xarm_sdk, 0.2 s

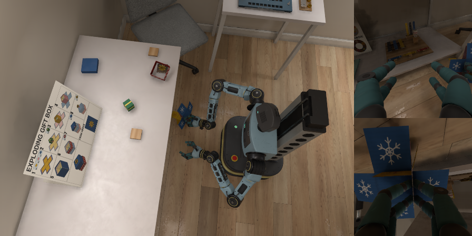R 512 -169 146, 82 -28 -51, 36 93 8, 0, tips 18 -6 129, 19 5 130, -19 7 130, -19 -4 130. L 502 115 311, 83 -27 -49, -36 -93 -9, 70, tips 18 43 131, 19 -43 131, -19 -43 131, -19 43 131. Base. Camera 540 605 2118, 2 -37 -93, -99 -12 2
right.set_servo_cartesian([512.3, -168.7, 145.6, 171.2, 59.0, 151.0])
right.set_gripper_position(0)
right.move_thumb(18.4, -5.6, 129.4)
right.move_index(18.6, 4.9, 130.0)
right.move_middle(-18.6, 6.7, 129.6)
right.move_ring(-18.6, -4.0, 129.8)
left.set_servo_cartesian([501.6, 115.3, 311.2, -169.7, -60.4, -30.1])
left.set_gripper_position(529)
left.move_thumb(18.4, 43.2, 131.2)
left.move_index(18.6, -42.5, 131.4)
left.move_middle(-18.6, -43.2, 131.1)
left.move_ring(-18.6, 43.1, 131.0)
base.move(0.0, 0.0, 0.0)

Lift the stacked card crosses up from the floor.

right.set_servo_cartesian([509.8, -166.2, 148.0, 171.3, 59.0, 151.6])
right.move_thumb(18.4, 11.6, 119.4)
right.move_index(18.6, -25.8, 107.2)
right.move_middle(-18.6, -21.0, 110.5)
right.move_ring(-18.6, 23.0, 110.7)
left.set_servo_cartesian([501.1, 118.1, 311.5, -169.8, -60.4, -31.5])
left.set_gripper_position(425)
left.move_thumb(18.4, 32.2, 131.2)
left.move_index(18.6, -32.5, 131.4)
left.move_middle(-18.6, -32.2, 131.1)
left.move_ring(-18.6, 32.0, 131.0)
base.move(0.1, -0.1, 0.0)
